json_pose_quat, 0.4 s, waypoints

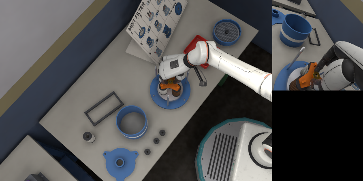R 574 -170 992, 0 0 -100, 95 33 0, 9, tips 22 45 176, 22 87 179, 10 64 89, -14 61 80, -31 59 72. Camera 474 298 2308, 18 -27 -95, -95 -29 -9
{"arm": {"position": [0.574, -0.170, 0.992], "rotation": [0.002, 0.581, 0.814, -0.001], "gripper": 0.009, "thumb": [0.022, 0.045, 0.176], "index": [0.022, 0.087, 0.179], "middle": [0.010, 0.064, 0.089], "ring": [-0.014, 0.061, 0.080], "little": [-0.031, 0.059, 0.072]}}

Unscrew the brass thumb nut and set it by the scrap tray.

{"arm": {"position": [0.575, -0.170, 0.992], "rotation": [0.004, 0.462, 0.887, -0.001], "gripper": 0.000, "thumb": [0.023, 0.054, 0.174], "index": [0.024, 0.076, 0.176], "middle": [0.010, 0.063, 0.089], "ring": [-0.014, 0.062, 0.079], "little": [-0.030, 0.059, 0.073]}}
